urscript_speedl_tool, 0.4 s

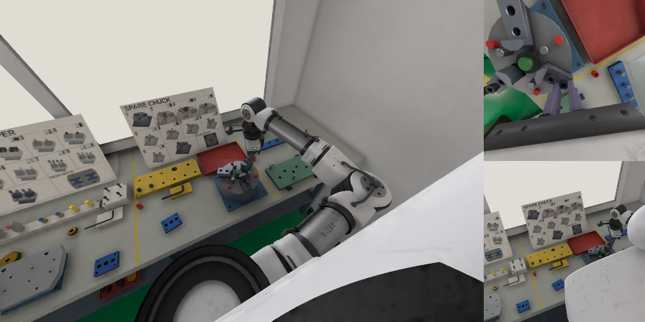R 37 501 463, 0 100 1, -10 -1 100, 15. Base. Head -26 49. Camera 1477, 0 75 66, 100 0 0

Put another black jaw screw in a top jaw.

speedl(in_tool([0.000, 0.000, -0.016, 0.00, 0.00, 0.00]), a=5)
rq_move(188)
set_base([0.000, 0.000, 0.000])
set_head([0.00, 0.00])
